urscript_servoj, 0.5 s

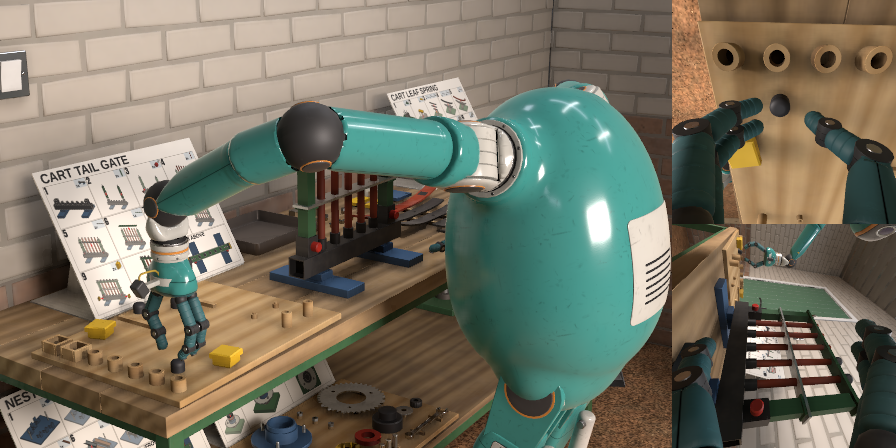R joints 68 79 -125 115 46 71 -10, 287 -174 963, 23 95 21, -23 -16 96, 126, tips 0 -75 146, 12 74 147, -12 74 147. L joints 82 102 -102 93 -74 62 3, 353 564 907, 0 0 -100, 100 2 0, 39, tips 0 28 146, 12 -28 146, -12 -27 147. Torso joints 489. Base. Camera -721 1568 1523, 58 -77 -28, -80 -60 -1
servoj([1.1842, 1.3715, -2.1730, 1.9993, 0.7986, 1.2379, -0.1739]) # right
rq_move(0) # right
set_thumb([0.000, -0.075, 0.146]) # right
set_index([0.012, 0.074, 0.147]) # right
set_middle([-0.012, 0.074, 0.147]) # right
servoj([1.4259, 1.7854, -1.7739, 1.6309, -1.2930, 1.0875, 0.0595]) # left
rq_move(177) # left
set_thumb([0.000, 0.028, 0.146]) # left
set_index([0.012, -0.028, 0.146]) # left
set_middle([-0.012, -0.027, 0.147]) # left
set_torso([0.489])
set_base([0.000, 0.000, 0.0000])

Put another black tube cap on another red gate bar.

servoj([1.4028, 1.7755, -1.7817, 1.6408, -1.3013, 1.0522, 0.0722]) # left
rq_move(179) # left
set_index([0.012, -0.027, 0.147]) # left
